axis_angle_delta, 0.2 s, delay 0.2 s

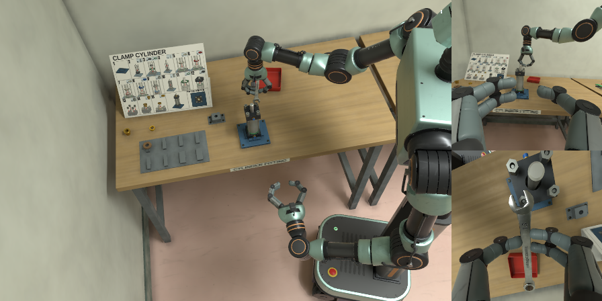R 592 -328 1040, -2 5 -100, 100 10 -1, 10, tips 0 -15 129, 12 12 130, -12 12 130. L 422 94 1080, 37 -92 11, -93 -37 0, 29, tips 0 24 129, 12 -23 131, -12 -23 131. Base. Camera 371 761 2317, 19 -52 -84, -97 -21 -9

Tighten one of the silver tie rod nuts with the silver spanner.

right position: 0.3 -0.1 -0.3; rotation: -0.52 -0.14 -0.84 0.8; gripper: 0.0; thumb: 0.0 0.6 -0.3; index: 0.0 -0.4 -0.1; middle: 0.0 -0.4 -0.3
left position: 0.0 0.0 0.0; gripper: 2.9; thumb: 0.0 0.0 0.0; index: 0.0 0.1 0.0; middle: 0.0 0.0 0.0
base: 0.0 0.0 0.0
